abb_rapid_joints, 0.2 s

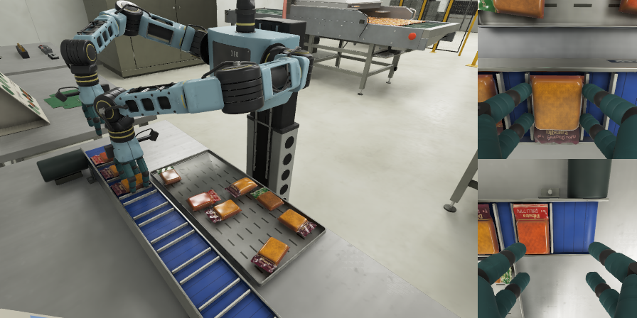R joints 117 30 -120 86 114 -77 137, 526 -153 1013, 0 0 -100, 1 -100 0, 63, tips 19 -40 131, 19 40 131, -19 40 131, -19 -39 131. L joints 96 22 -105 79 98 -79 -34, 527 80 932, -1 0 -100, 0 100 0, 51, tips 19 33 131, 19 -34 131, -19 -34 131, -19 33 131. Torso joints 703. Base. Camera 695 732 1388, -54 -65 -54, -77 64 1
T_ROB_R: MoveAbsJ [116.6,30.4,-119.8,86.1,114.3,-77.1,136.5], vmax, fine, tool0;
T_ROB_R: g_MoveTo 63.5;
T_ROB_R: Set_thumb [18.6,-39.7,130.9];
T_ROB_R: Set_index [18.6,39.9,131.1];
T_ROB_R: Set_middle [-18.6,40.0,131.1];
T_ROB_R: Set_ring [-18.6,-39.5,131.2];
T_ROB_L: MoveAbsJ [95.6,21.6,-104.8,79.0,97.8,-78.9,-34.0], vmax, fine, tool0;
T_ROB_L: g_MoveTo 50.7;
T_ROB_L: Set_thumb [18.6,32.8,130.8];
T_ROB_L: Set_index [18.6,-34.1,131.0];
T_ROB_L: Set_middle [-18.6,-33.9,131.1];
T_ROB_L: Set_ring [-18.6,33.0,131.0];
Set_torso [703.3];
Set_base [0.0,0.0,0.0];

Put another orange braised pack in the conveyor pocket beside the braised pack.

T_ROB_R: g_MoveTo 64.0;
T_ROB_R: Set_thumb [18.6,-40.2,130.9];
T_ROB_R: Set_index [18.6,40.8,131.1];
T_ROB_R: Set_middle [-18.6,40.8,131.1];
T_ROB_R: Set_ring [-18.6,-40.5,131.1];
T_ROB_L: MoveAbsJ [96.2,21.8,-104.4,79.2,98.1,-79.6,-34.0], vmax, fine, tool0;
T_ROB_L: g_MoveTo 57.3;
T_ROB_L: Set_thumb [18.6,36.3,130.7];
T_ROB_L: Set_index [18.6,-36.9,131.0];
T_ROB_L: Set_middle [-18.6,-36.8,131.1];
T_ROB_L: Set_ring [-18.6,36.5,131.0];
Set_base [0.1,0.0,0.0];
